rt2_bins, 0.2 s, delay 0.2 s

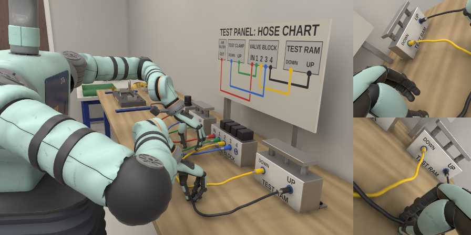R 433 -85 14, 4 0 -100, 100 -2 4, 1, tips 12 29 106, 21 42 106, 6 44 106. L 452 102 78, 0 0 -100, -95 31 0, 25, tips 13 -21 105, 20 -58 106, 6 -58 106. Base. Camera 334 -733 411, 9 96 -27, 100 -9 0

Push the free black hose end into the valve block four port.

0 136 114 128 129 128 113 255 128 128 128 128 128 128 128 128 128 128 128 128 128 128 128 177 128 128 128 128 128 128 128 128 128 128 128 128
